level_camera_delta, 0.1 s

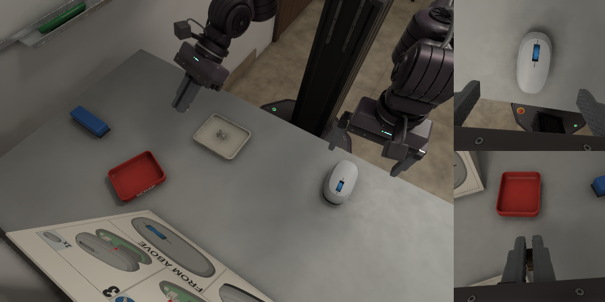R -108 472 416, -53 71 -47, -66 0 75, 7. L 259 470 281, 0 100 0, -87 0 50, 110. Camera 595, -1 85 53, 100 1 0

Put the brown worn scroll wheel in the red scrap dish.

R499500499500500500493 L500500500500500500500
